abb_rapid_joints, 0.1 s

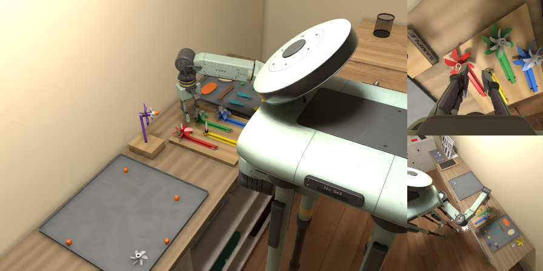R joints 83 105 -77 103 -73 99 -127, 642 -229 118, 0 -1 -100, -50 -87 1, 28. Torso joints 618. Base. Camera -98 742 1041, 44 -62 -65, -84 -54 -5
MoveAbsJ [82.7,104.5,-76.6,103.5,-73.1,99.2,-126.5], vmax, fine, tool0;
g_MoveTo 27.8;
Set_torso [618.4];
Set_base [0.0,0.0,0.0];

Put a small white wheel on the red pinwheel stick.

MoveAbsJ [82.1,105.0,-75.1,111.0,-70.6,98.0,-118.0], vmax, fine, tool0;
Set_base [-0.2,-0.1,0.0];
